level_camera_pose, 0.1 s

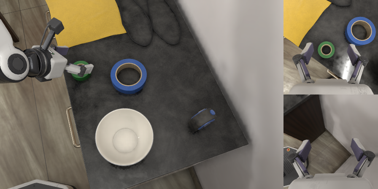R 231 441 -323, 31 67 68, 92 -4 -39, 96. L -162 551 345, 42 73 54, 79 -1 -61, 84. Camera 644, 3 92 40, 100 -3 0
R558610169531567568592496461096 L459638336542573554579499439084

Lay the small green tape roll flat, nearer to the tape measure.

R558610169531567567592496461096 L456644338540574555581500441084
